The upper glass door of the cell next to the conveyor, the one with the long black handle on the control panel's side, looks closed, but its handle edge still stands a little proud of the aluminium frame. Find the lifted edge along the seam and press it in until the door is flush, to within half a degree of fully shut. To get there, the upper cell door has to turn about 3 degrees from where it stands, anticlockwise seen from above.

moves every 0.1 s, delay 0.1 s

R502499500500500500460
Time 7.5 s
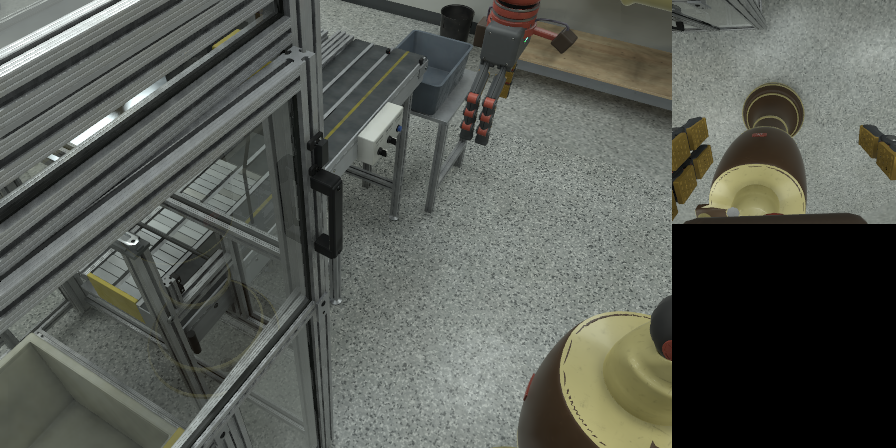C547 R562635436500600500552501586132e635569360

R498497496501500502460
R492495492503500505460
R485491486505500508500
R478489480506500511500
R473487477507500513460
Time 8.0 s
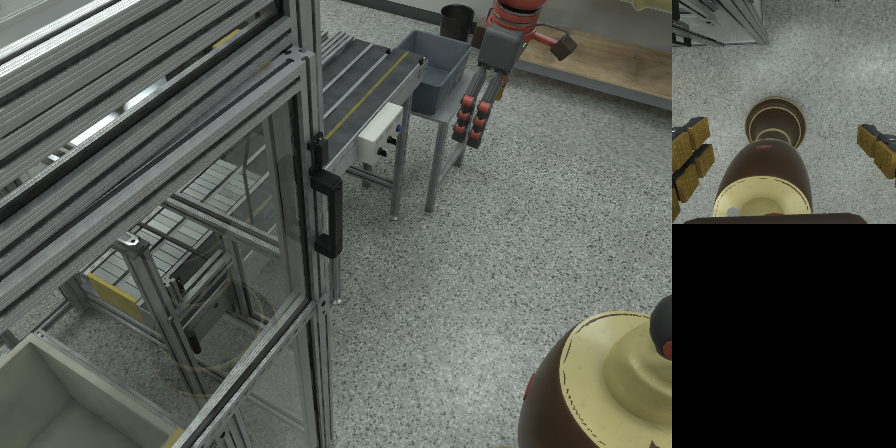C547 R557633432491599505552500585127e638569357

R471487476508499515460
R469486476509499516460
R468486476508500516460
R468486477508500516460
R467486478509499516460
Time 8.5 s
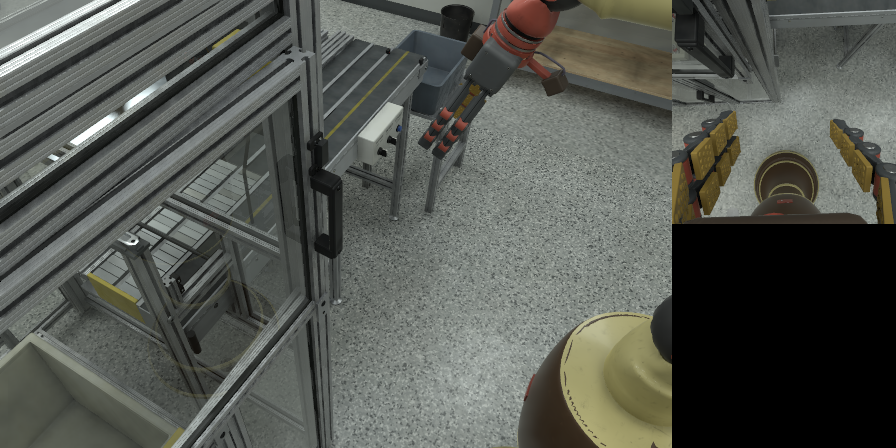C547 R539626419466592521552500585084e650570349

R467485479509499516460
R467485479508499516460
R466486480508499516460
R465486482508499516460
R467487485508499515460
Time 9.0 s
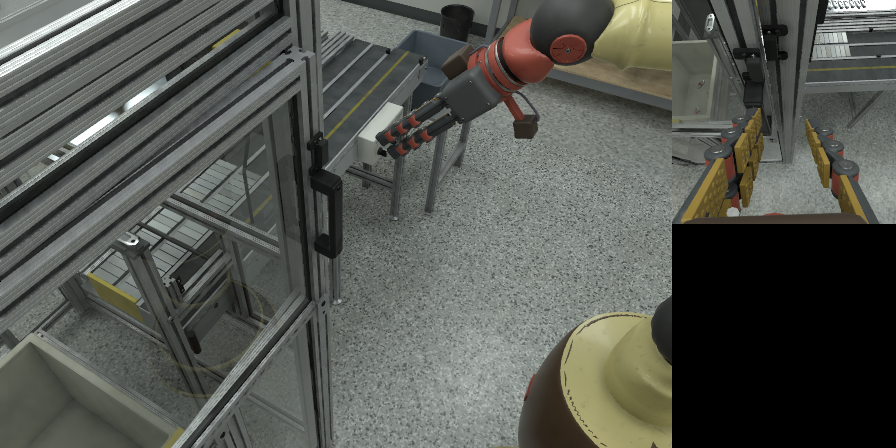C547 R520619407443574535552499585038e659572350

R470490490507499513466
R476492495505499510500
R483494500504499508500
R492496502
R499498501501500502500
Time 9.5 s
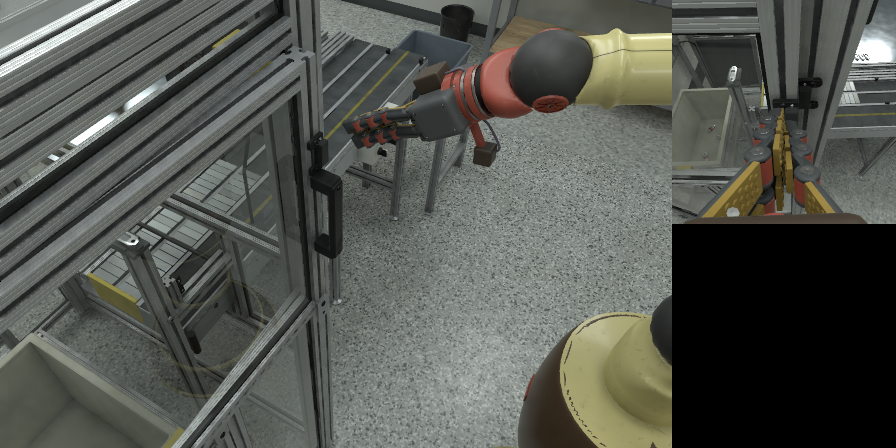C547 R506616404430558542551500586000e657572353

hold
hold
hold
hold
R502498501
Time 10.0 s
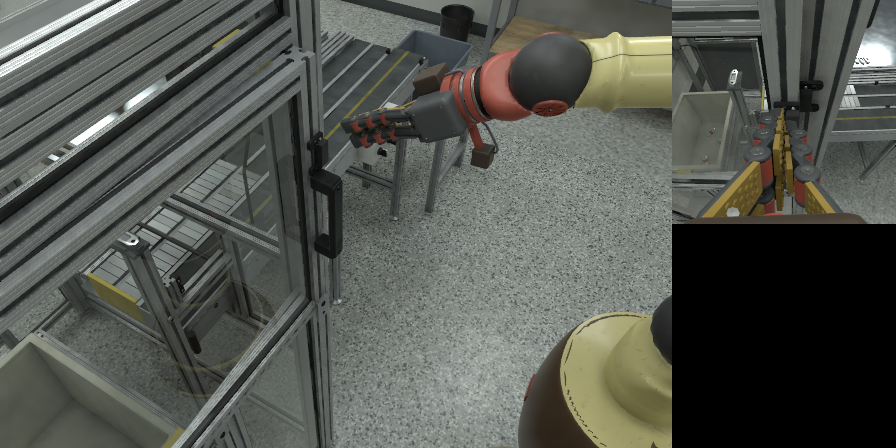C547 R505615404430557542552500586000e657572354

R503497502
hold
hold
hold
R496498504
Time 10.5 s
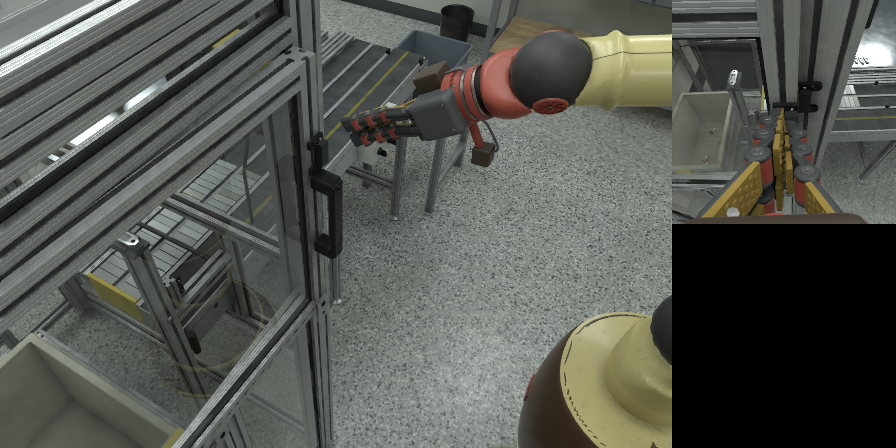C547 R506615404430558542552500586000e657572353

R488498508
R481499512
R479499514500500501500
R482499512
R486498510
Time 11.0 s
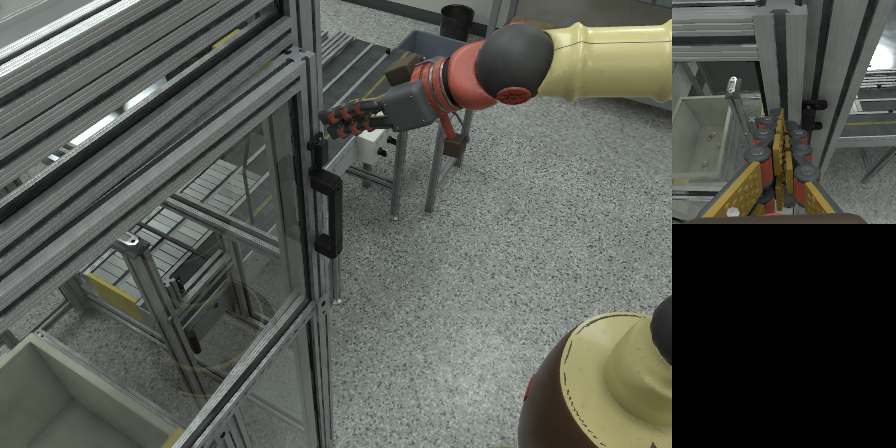C547 R496615410430558542552500586000e648571355

R489497509
R490497508
R488498509
R488499509
R490499507
